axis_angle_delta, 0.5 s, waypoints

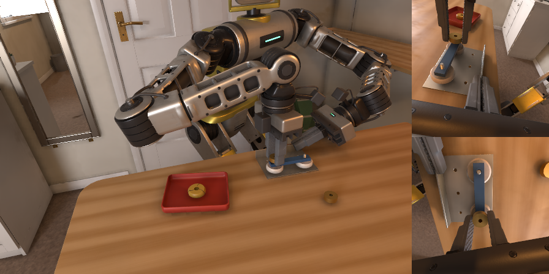R 322 -272 825, 0 -1 -100, 93 -38 0, 25. L 316 -165 802, -50 -74 -45, -83 55 0, 3. Base. Camera 612 -709 1189, -67 55 -51, 67 73 -9

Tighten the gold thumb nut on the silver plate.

right position: 0.0 0.0 0.0; rotation: 0.00 0.00 -1.00 45.2; gripper: 2.0
left position: 0.0 0.0 0.0; rotation: -0.22 -0.67 -0.71 0.1; gripper: 0.0
base: 0.0 0.0 0.0
